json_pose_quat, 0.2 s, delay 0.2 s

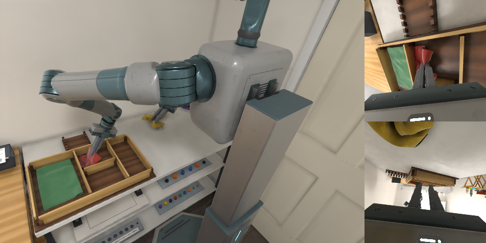R 602 -34 110, -26 87 -41, -96 -29 0, 22. L 541 376 64, 0 48 -88, 0 -88 -48, 3. Base. Camera -319 550 855, 62 -56 -56, -60 -79 12
{"right": {"position": [0.602, -0.034, 0.110], "rotation": [0.322, -0.673, 0.503, 0.436], "gripper": 0.022}, "left": {"position": [0.541, 0.376, 0.064], "rotation": [0.246, -0.969, 0.003, -0.002], "gripper": 0.003}, "base": [0.000, 0.000, 0.000]}

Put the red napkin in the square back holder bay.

{"left": {"position": [0.542, 0.366, 0.046], "rotation": [0.258, -0.966, 0.003, 0.001], "gripper": 0.005}}
